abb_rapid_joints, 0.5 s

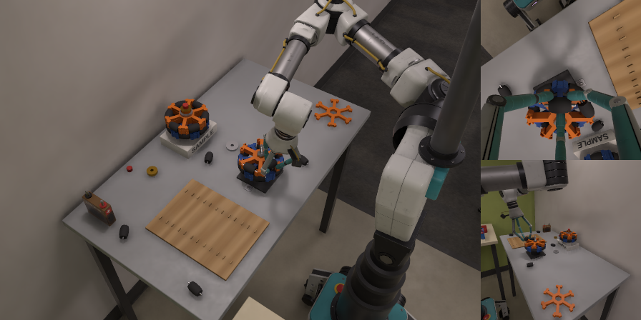R joints 107 24 -99 122 -95 90 -109, 397 -31 917, 24 -14 -96, 87 47 15, 28, tips 0 -21 198, 17 9 199, -19 11 200. Torso joints 303. Base. Camera 15 735 1931, 35 -55 -76, -84 -54 0
MoveAbsJ [107.2,24.0,-99.4,122.5,-95.0,90.5,-109.4], vmax, fine, tool0;
g_MoveTo 28.2;
Set_thumb [0.0,-20.7,198.4];
Set_index [16.5,8.7,199.3];
Set_middle [-19.4,10.8,199.7];
Set_torso [303.0];
Set_base [0.0,0.0,0.0];

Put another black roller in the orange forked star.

MoveAbsJ [107.0,23.9,-99.5,122.4,-94.9,90.4,-109.7], vmax, fine, tool0;
g_MoveTo 13.7;
Set_thumb [0.0,-15.9,197.1];
Set_index [6.5,7.7,197.3];
Set_middle [-9.0,4.6,196.2];
